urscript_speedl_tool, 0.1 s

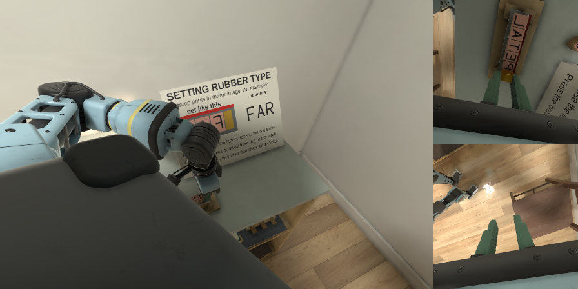R 460 342 -96, 0 100 1, 98 0 22, 29. L -34 510 295, 0 100 0, -38 0 93, 19. Base. Head 42 46. Camera 1374, 0 72 69, 100 0 0

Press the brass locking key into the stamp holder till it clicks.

speedl(in_tool([0.000, 0.000, 0.000, 0.00, 0.00, 0.00]), a=5) # right
rq_move(189) # right
speedl(in_tool([0.004, -0.003, 0.014, 0.00, 0.00, 0.00]), a=5) # left
rq_move(255) # left
set_base([0.000, 0.000, 0.00])
set_head([0.00, 0.00])
